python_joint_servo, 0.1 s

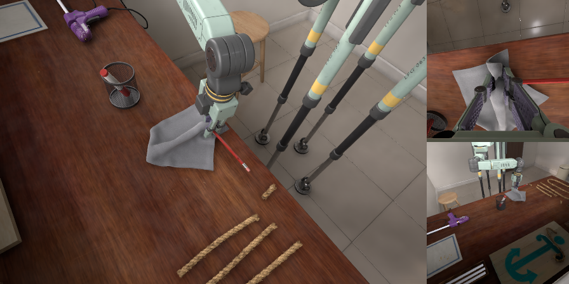R joints -10 97 -91 112 -84 93 -95, 427 400 782, 7 -9 -99, -59 80 -11, 19. Torso joints 583. Camera 409 791 1312, 0 -54 -84, -98 -16 10
arm.servo_j([-0.180, 1.697, -1.591, 1.952, -1.469, 1.619, -1.654])
arm.gripper.move(0.019)
torso.move(0.583)

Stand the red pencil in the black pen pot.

arm.servo_j([-0.179, 1.697, -1.595, 1.950, -1.469, 1.623, -1.657])
arm.gripper.move(0.009)
